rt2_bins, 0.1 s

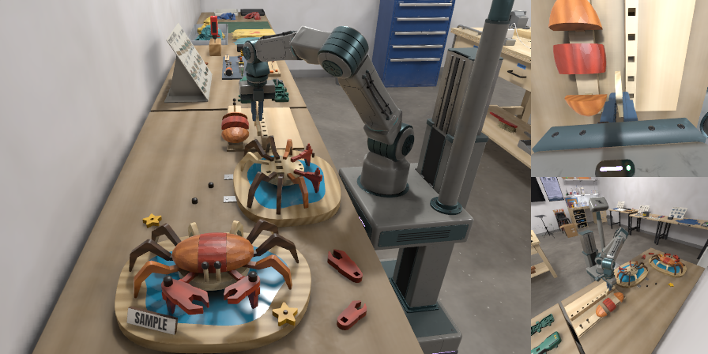R 448 -208 93, -1 -9 -100, -100 0 1, 10. Base. Camera 594 1050 593, -12 -86 -50, -99 14 0

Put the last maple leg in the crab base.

0 128 128 142 128 128 128 255 128 128 128
